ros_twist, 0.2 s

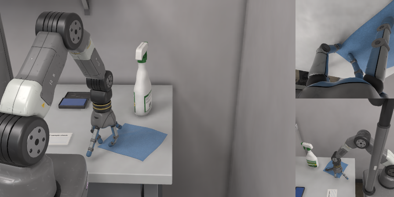R 124 386 12, 0 0 -100, 91 -41 0, 24, tips 0 -19 123, 93 0 111, 0 19 123, -93 0 111. Camera 348 -607 675, -7 89 -45, 100 7 -2

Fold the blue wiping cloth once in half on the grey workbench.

twist: {linear: {x: 0.000, y: 0.000, z: 0.000}, angular: {x: 0.00, y: 0.00, z: 0.00}}
gripper: {position: 0.016}
thumb: {thumb_x: 0.000, thumb_y: 0.006, thumb_z: 0.000}
index: {index_x: 0.000, index_y: 0.000, index_z: 0.000}
middle: {middle_x: 0.000, middle_y: -0.006, middle_z: -0.001}
ring: {ring_x: 0.000, ring_y: 0.000, ring_z: 0.000}
